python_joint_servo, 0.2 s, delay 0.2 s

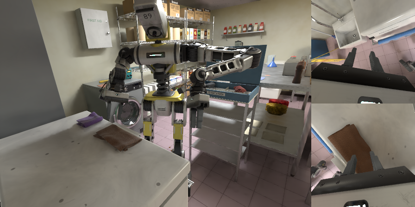R joints 35 19 -39 115 20 -111 -1, 462 -119 964, 43 -3 -90, 64 -69 34, 40. L joints 76 67 -92 122 51 -65 3, 460 262 954, 49 -1 -87, -76 -49 -43, 40. Torso joints 467. Base. Camera 1042 289 1266, -89 -30 -34, -29 95 -6
right.servo_j([0.612, 0.328, -0.682, 2.011, 0.354, -1.934, -0.021])
right.gripper.move(0.040)
left.servo_j([1.325, 1.164, -1.598, 2.121, 0.892, -1.136, 0.052])
left.gripper.move(0.040)
torso.move(0.467)
base.move(0.000, 0.000, 0.000)

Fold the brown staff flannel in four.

right.servo_j([0.651, 0.247, -0.677, 1.901, 0.352, -2.012, 0.206])
